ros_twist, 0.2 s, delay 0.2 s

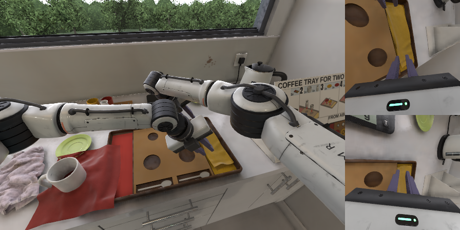R 619 -114 59, 19 -56 -81, 7 -81 58, 22. L 451 -144 60, 19 -57 -80, 7 -81 59, 22. Base. Head -3 39. Camera 156 -4 466, 78 -4 -63, -5 -100 0

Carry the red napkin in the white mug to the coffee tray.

right_twist: {linear: {x: 0.000, y: 0.002, z: 0.004}, angular: {x: 0.00, y: 0.00, z: 0.00}}
right_gripper: {position: 0.022}
left_twist: {linear: {x: -0.001, y: 0.004, z: 0.004}, angular: {x: 0.00, y: 0.00, z: 0.00}}
left_gripper: {position: 0.022}
cmd_vel: {linear: {x: 0.000, y: 0.000}, angular: {z: 0.00}}
head: {pan: 0.00, tilt: 0.00}
